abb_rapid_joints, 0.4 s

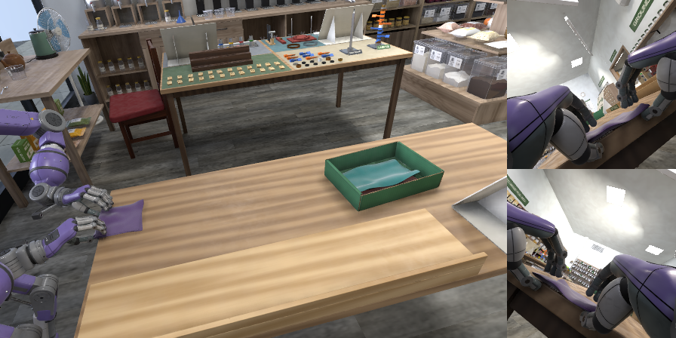R joints 75 48 -105 120 -63 -66 117, 455 -44 12, 71 35 -61, 59 19 79, 25, tips 16 28 123, 21 68 125, 4 68 125, -13 66 122. L joints 83 47 -115 121 -62 -71 121, 455 50 12, 71 -35 -61, -59 19 -79, 27, tips 16 -27 124, 21 -70 125, 4 -68 125, -12 -67 121. Torso joints 378. Base. Camera 815 -797 658, 14 81 -57, 97 -22 -7
T_ROB_R: MoveAbsJ [75.2,48.0,-104.8,120.5,-62.9,-65.6,116.5], vmax, fine, tool0;
T_ROB_R: g_MoveTo 25.1;
T_ROB_R: Set_thumb [15.6,27.9,123.3];
T_ROB_R: Set_index [20.8,68.3,125.3];
T_ROB_R: Set_middle [4.1,67.6,125.0];
T_ROB_R: Set_ring [-12.6,65.9,121.8];
T_ROB_L: MoveAbsJ [83.5,47.2,-114.8,120.6,-61.6,-70.6,120.5], vmax, fine, tool0;
T_ROB_L: g_MoveTo 26.7;
T_ROB_L: Set_thumb [15.7,-27.2,123.6];
T_ROB_L: Set_index [20.8,-69.8,125.2];
T_ROB_L: Set_middle [4.3,-68.0,125.0];
T_ROB_L: Set_ring [-12.4,-66.5,121.4];
Set_torso [377.8];
Set_base [0.0,0.0,0.0];

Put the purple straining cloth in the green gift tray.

T_ROB_R: MoveAbsJ [75.5,48.7,-104.8,121.8,-61.4,-65.3,115.4], vmax, fine, tool0;
T_ROB_R: g_MoveTo 16.8;
T_ROB_R: Set_thumb [14.7,30.6,124.3];
T_ROB_R: Set_index [20.8,62.8,125.1];
T_ROB_R: Set_middle [4.1,62.1,125.0];
T_ROB_R: Set_ring [-12.6,58.4,121.8];
T_ROB_L: MoveAbsJ [84.9,47.5,-116.0,122.1,-59.7,-70.8,119.6], vmax, fine, tool0;
T_ROB_L: g_MoveTo 17.9;
T_ROB_L: Set_thumb [14.8,-29.9,123.9];
T_ROB_L: Set_index [20.8,-65.4,125.4];
T_ROB_L: Set_middle [4.3,-62.8,125.3];
T_ROB_L: Set_ring [-12.5,-60.4,121.4];
Set_base [0.0,0.1,0.0];
